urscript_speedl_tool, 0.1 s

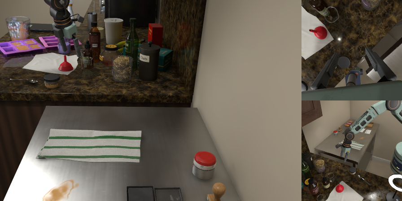R -303 411 1213, 13 95 28, 83 5 -55, 70. Camera 576, 3 45 89, 100 -6 0

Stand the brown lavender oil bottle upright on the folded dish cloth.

speedl(in_tool([0.198, -0.105, 0.052, 0.10, 0.07, -0.64]), a=5)
rq_move(26)
